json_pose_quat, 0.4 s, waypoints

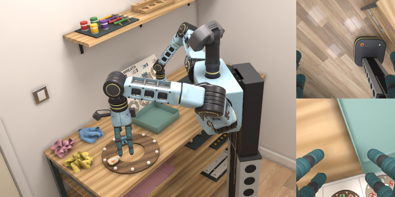R 238 -589 103, 0 1 -100, 91 40 1, 56, tips 19 -36 131, 19 36 131, -19 36 131, -19 -36 131. L 452 356 525, 0 0 -100, 0 -100 0, 112, tips 19 66 131, 19 -66 131, -19 -66 131, -19 66 131. Base. Camera 377 1269 1242, -2 -85 -53, -99 9 -10
{"right": {"position": [0.238, -0.589, 0.103], "rotation": [0.001, -0.546, -0.838, -0.005], "gripper": 0.056, "thumb": [0.019, -0.036, 0.131], "index": [0.019, 0.036, 0.131], "middle": [-0.019, 0.036, 0.131], "ring": [-0.019, -0.036, 0.131]}, "left": {"position": [0.452, 0.356, 0.525], "rotation": [0.001, 1.000, 0.000, -0.001], "gripper": 0.112, "thumb": [0.019, 0.066, 0.131], "index": [0.019, -0.066, 0.131], "middle": [-0.019, -0.066, 0.131], "ring": [-0.019, 0.066, 0.131]}, "base": [0.000, 0.000, 0.000]}

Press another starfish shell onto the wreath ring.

{"right": {"position": [0.142, -0.732, 0.098], "rotation": [-0.002, -0.369, -0.930, -0.002], "middle": [-0.019, 0.037, 0.131]}, "left": {"position": [0.452, 0.355, 0.525]}}
